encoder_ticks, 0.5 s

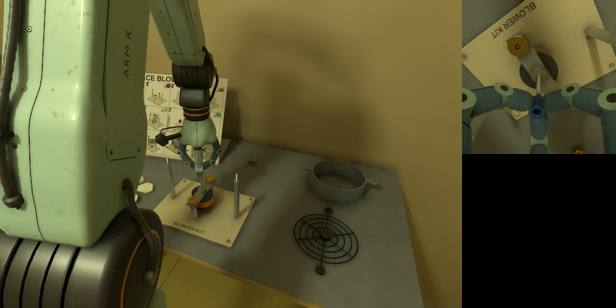R joints -15 13 124 -2 36 -11, 360 100 135, -1 1 -100, 89 46 -1, 10, tips 0 -15 132, 10 6 131, -11 6 131. Torso joints 280. Base. Camera -113 -190 526, 78 34 -53, 39 -92 0
1881,2195,3455,2021,2463,1920,10,0,-15,132,10,6,131,-11,6,131,280,0,0,2048

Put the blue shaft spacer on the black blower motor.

1882,2201,3458,2017,2456,1921,0,0,-10,129,4,3,127,-5,3,128,280,0,0,2048
